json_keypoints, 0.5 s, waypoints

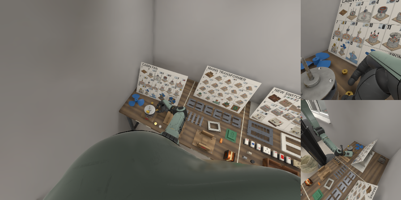R 574 -239 45, 18 59 -79, 96 -30 0, 14, tips 20 32 148, 21 78 150, 8 52 89, -14 48 79. Base. Head -17 57. Camera 96 -21 1001, 52 -16 -84, -30 -95 0
{"arm": {"points": [552.3, -309.8, 140.0, 558.0, -234.4, 45.3, 590.3, -244.4, 45.3], "thumb": [19.8, 32.3, 148.4], "index": [20.7, 78.3, 149.6], "middle": [7.8, 52.2, 89.3], "ring": [-13.8, 48.4, 79.2]}, "base": [0.0, 0.0, 0.000], "head": [-0.302, 1.001]}

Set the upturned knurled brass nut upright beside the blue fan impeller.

{"arm": {"points": [553.4, -308.8, 119.6, 558.7, -234.1, 24.3, 591.5, -244.2, 24.4], "thumb": [19.8, 33.3, 148.4], "index": [20.2, 80.3, 149.7], "middle": [7.8, 53.1, 89.5], "ring": [-13.5, 48.4, 79.4]}, "base": [0.1, 0.0, 0.000]}
